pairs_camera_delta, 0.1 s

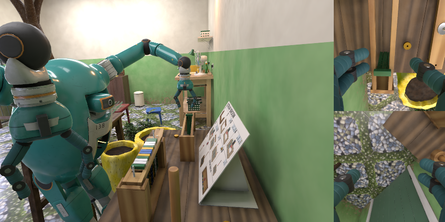R -206 127 364, 6 96 28, 81 -21 55, 84, tips 0 -51 145, 12 50 147, -12 50 147. L 108 -35 1117, 6 96 27, -99 1 17, 57, tips 0 38 145, 12 -36 146, -12 -37 146. Base. Camera 504, -6 -96 -28

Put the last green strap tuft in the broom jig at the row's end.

R: position x=+0 y=+0 z=+0 rotation rx=+0.0 ry=-0.1 rz=+0.1 grip=+1 thumb thumb_x=+0 thumb_y=+0 thumb_z=+0 index index_x=+0 index_y=+0 index_z=+0 middle middle_x=+0 middle_y=+1 middle_z=+0 | L: position x=+16 y=-12 z=+45 rotation rx=+0.3 ry=+0.0 rz=+0.0 grip=+1 thumb thumb_x=+0 thumb_y=+0 thumb_z=+0 index index_x=+0 index_y=+0 index_z=+0 middle middle_x=+0 middle_y=+0 middle_z=+0 | base forward=+0 left=+0 turn_left=+0.0
